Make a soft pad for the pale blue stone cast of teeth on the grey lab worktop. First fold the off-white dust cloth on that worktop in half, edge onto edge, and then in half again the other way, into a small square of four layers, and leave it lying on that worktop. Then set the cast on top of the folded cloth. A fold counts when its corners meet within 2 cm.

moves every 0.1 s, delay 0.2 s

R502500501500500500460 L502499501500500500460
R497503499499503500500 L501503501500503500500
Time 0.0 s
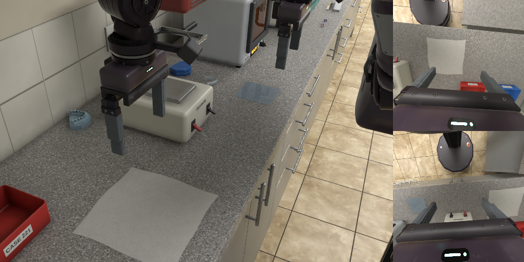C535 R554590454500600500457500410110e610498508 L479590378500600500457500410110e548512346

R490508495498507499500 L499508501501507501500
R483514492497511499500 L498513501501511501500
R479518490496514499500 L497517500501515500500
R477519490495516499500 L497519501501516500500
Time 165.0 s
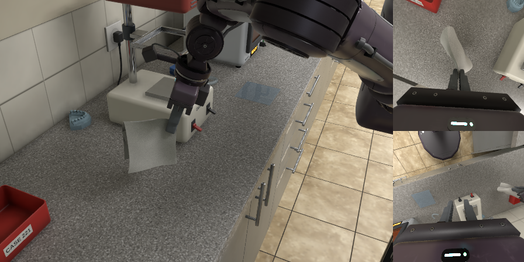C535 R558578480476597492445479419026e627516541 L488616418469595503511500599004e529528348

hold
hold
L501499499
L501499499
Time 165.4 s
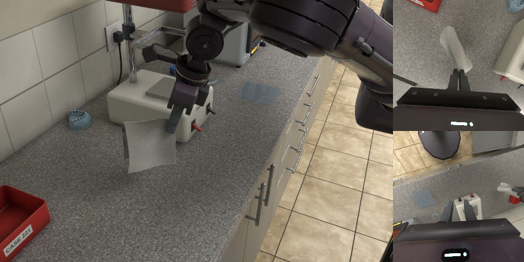C535 R558578480476597492445479419026e628516541 L488616418470595503511500599004e529528348

hold
L502499500
hold
hold
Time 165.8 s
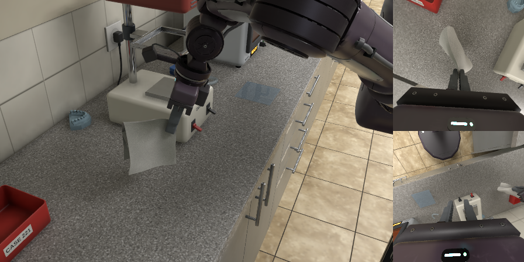C535 R558578480476597492445479419026e628516541 L488616418470595503511500599004e529528348

hold
hold
hold
hold
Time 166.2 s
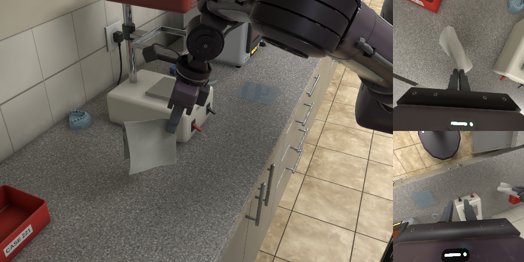C535 R558578480476597492445479419026e628516541 L488616418470595503511500599004e529528348

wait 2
L490504495500501500500
L478509491500502499500e492516496
L469513488500502498500e489522497
L466515486500502498500e490521498
L465515486500502499500e491519500
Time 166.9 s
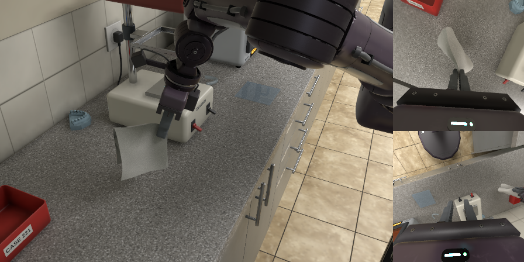C535 R558578480476597492445479419026e627516541 L480620415472596504513500599004e527534347

L466515486500502499500e490518503
L471517487500502498500e490518504
L479519488e492517503
L497521492e496516498
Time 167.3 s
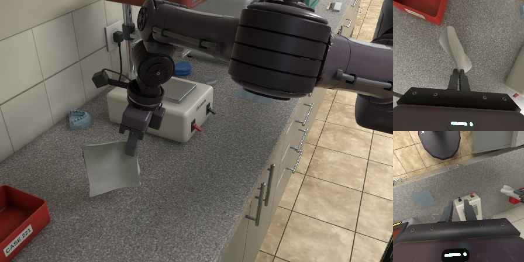C535 R558578480476597492445479419026e628516541 L464627409475597504517500599004e523542347

L514521496500500500500
L523518499e501513492
L525515499e502514491
L526513499e503511491
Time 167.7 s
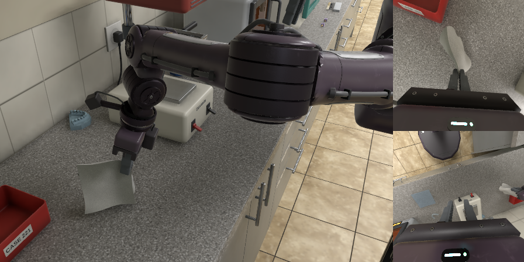C535 R558578480476597492445479419026e628516541 L467637406476597505517500599004e523548344

L526512499
L525512499
L525512498
L526511498
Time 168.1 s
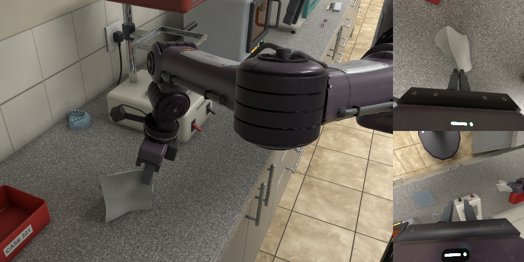C535 R558578480476597492445479419026e627516541 L478643406476597505517500599004e525552339

L526511498
L523510499
L520509499
L512505500
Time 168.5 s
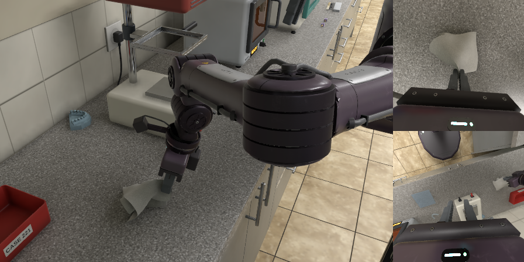C535 R558578480476597492445479419026e627516541 L488648405476597505517500599004e527555336

hold
hold
hold
hold
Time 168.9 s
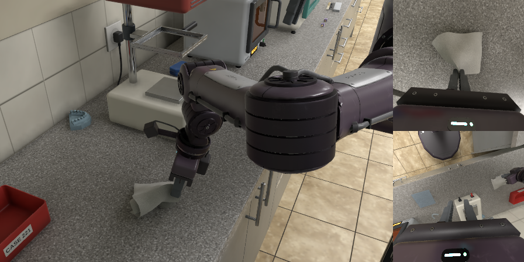C535 R558578480476597492445479419026e627516541 L491649405476597505517500599004e527556335

hold
L501499501
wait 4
L500484501501499497500
L498469502502497494500
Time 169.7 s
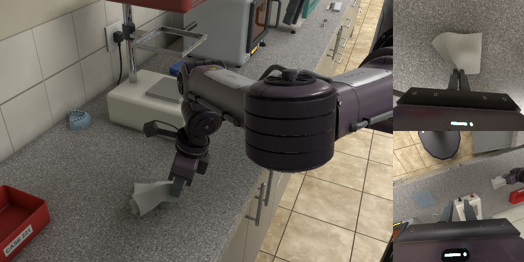C535 R558578480476597492445479419026e627516541 L491649405476597505517500599004e527556336

L497461502503495491500
L497460502505494490500
L500465503506492488500
L502472503506491486500
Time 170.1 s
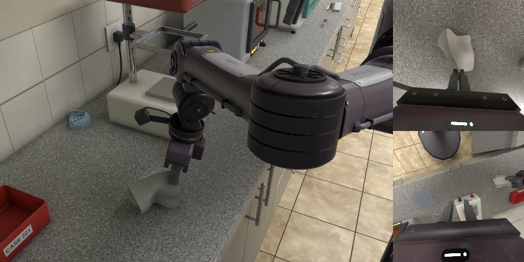C535 R558578480476597492445479419026e627516541 L489636406485599508512494599004e529553334

L503479504506492485500e497489507
L504483504507492485500e498488507
L504486504507492485500
L505487504507491485500
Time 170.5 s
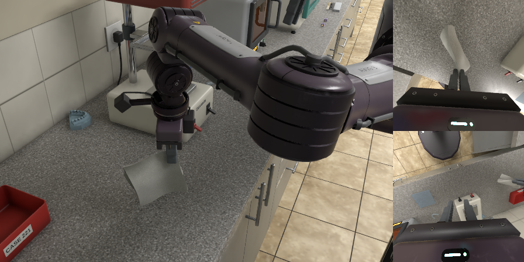C535 R558578480476597492445479419026e627516541 L490625407505598517497484599004e529549336

L506488503506491485500e497494506
L506488503506492485500e497494506
L505489504507492485500e496498506
L505490504507491485500e497498505
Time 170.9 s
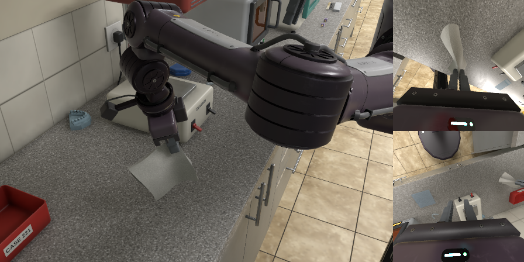C535 R558578480476597492445479419026e628516541 L491620409524593528479477595004e528547337

L505491503507491485500e497497505
L505492503507492486500
L505494503506492486500
L505495503506491485500
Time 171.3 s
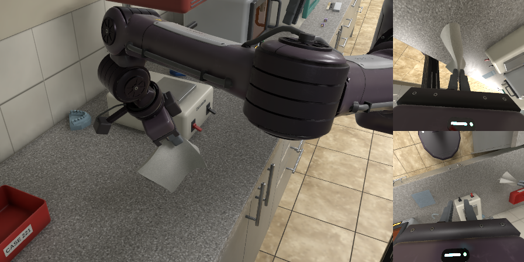C535 R558578480476597492445479419026e628516541 L493616410540581542461474588004e527547338

L504495504507491485500
L504495504507492485500
L505496503507492485500
L505497503507491485500
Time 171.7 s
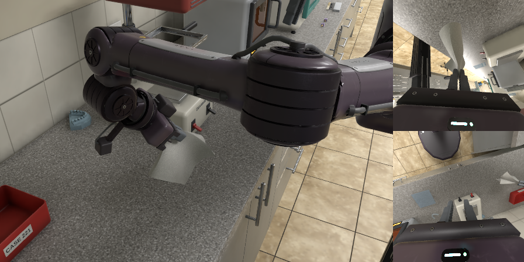C535 R558578480476597492445479419026e627516541 L494614411551566555444476580004e526550338

L505497503507491485500
L505496503507491485500
L505496503506491485500
L504497504506492485500
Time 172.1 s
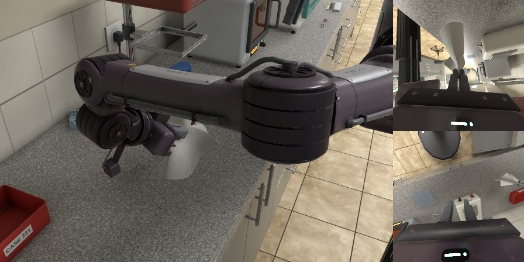C535 R558578480476597492445479419026e628516541 L496613413556547568430483569004e527556336

L504497504507492486500
L504497503507491486500
L504497502505493489500
L503497501504495492500
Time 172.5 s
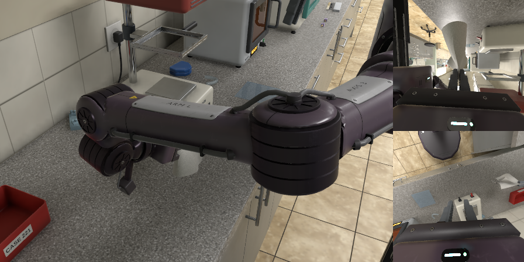C535 R558578480476597492445479419026e628516541 L497612414555527579419494558004e531564330

L502498501502497496500
L502499501
hold
hold
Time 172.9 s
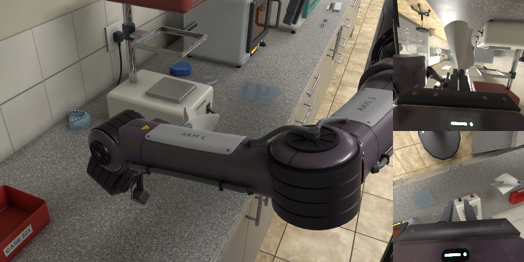C535 R558578480476597492445479419026e628516541 L497611414552518584415500553004e534567327

hold
hold
hold
L502499501
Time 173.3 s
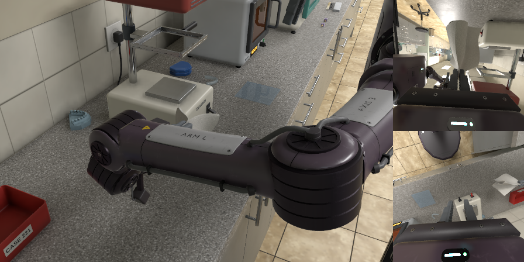C535 R558578480476597492445479420026e627516541 L497611414552518584415500553004e534567327

hold
hold
hold
hold
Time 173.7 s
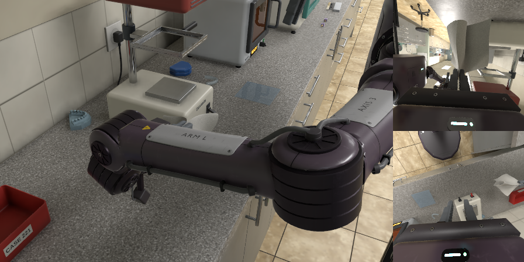C535 R558578480476597492445479419026e628516541 L497611415552518584415500553004e534567327

hold
hold
hold
hold
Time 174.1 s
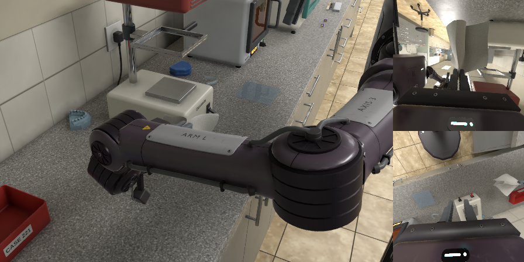C535 R558578480476597492445479419026e628516541 L497611414552518584415500553004e534567327

hold
hold
hold
hold
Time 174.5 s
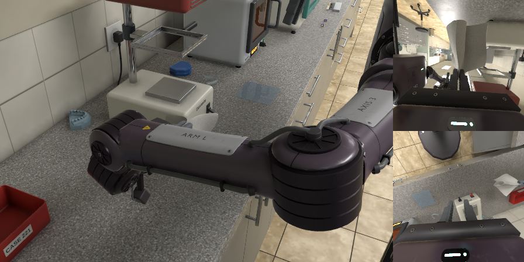C535 R558578480476597492445479419026e628516541 L497611415552518584415500553004e534567327

hold
hold
hold
hold
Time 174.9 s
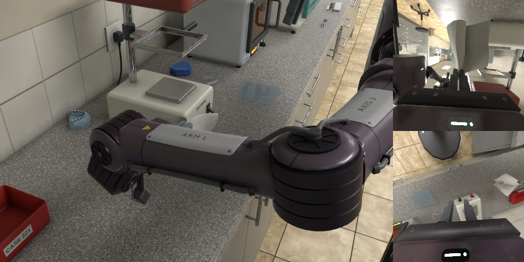C535 R558578480476597492445479419026e628516541 L497611415552518584415499553004e534567327

hold
hold
hold
hold
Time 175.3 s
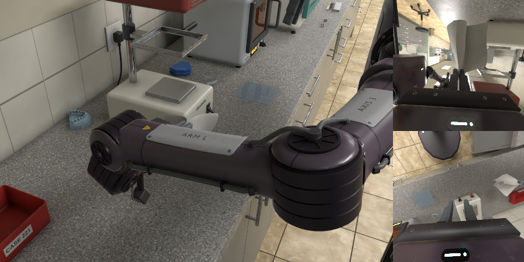C535 R558578480476597492445479419026e628516541 L497611415552518584415500553004e534567327

hold
hold
hold
hold
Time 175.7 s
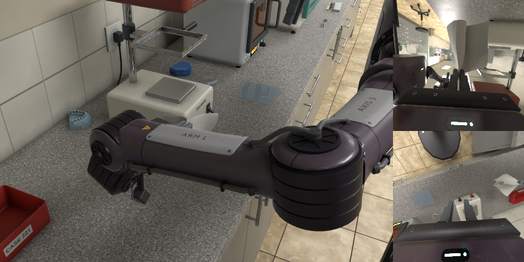C535 R558578480476597492445479419026e628516541 L497611415552518584415499553004e534567327

hold
L504500501499504501500
L507500502497508502500
L508499504496512503500
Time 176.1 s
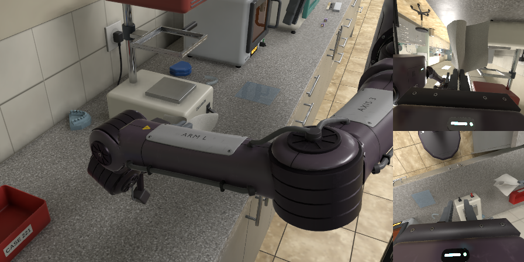C535 R558578480476597492445479419026e628516541 L498611414553518583416500553004e533567329

L509499504495514504500
L508498503494514505500
L508498502494514505500
L507499501495511504500
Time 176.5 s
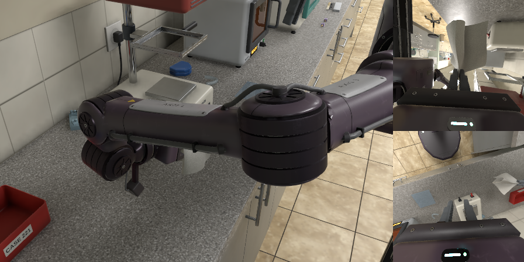C535 R558579480476597492444479420026e628516541 L500611415565526571427499568004e523554342

L506500500497508503500
hold
hold
L502499500
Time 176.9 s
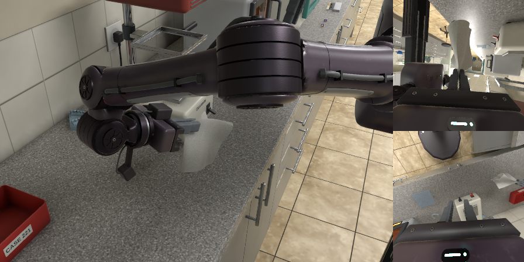C535 R558578480476597492445479419026e628516541 L502611416573534559437500578004e520545352

hold
hold
hold
hold
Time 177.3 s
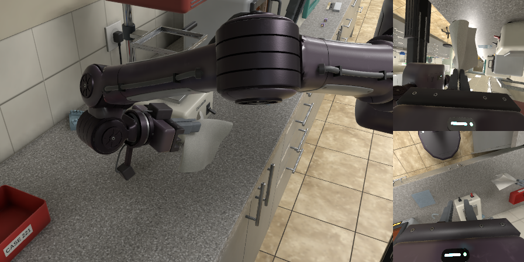C535 R558578480476597492445479419026e627516541 L502611416574533559437500578004e520545351

L502499501
hold
hold
hold
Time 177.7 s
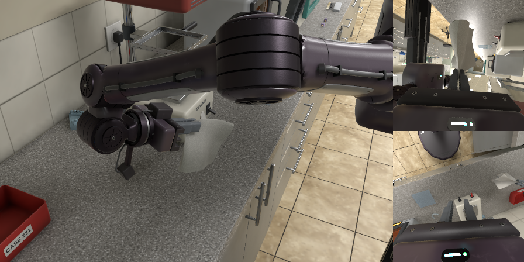C535 R558578480476597492445479419026e628516541 L502611416574533559437500578004e520545351

hold
hold
hold
hold
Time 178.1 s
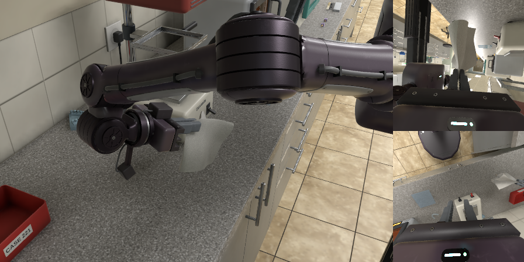C535 R558578480476597492445479419026e628516541 L502611416574533559437500578004e520545351

hold
hold
hold
hold
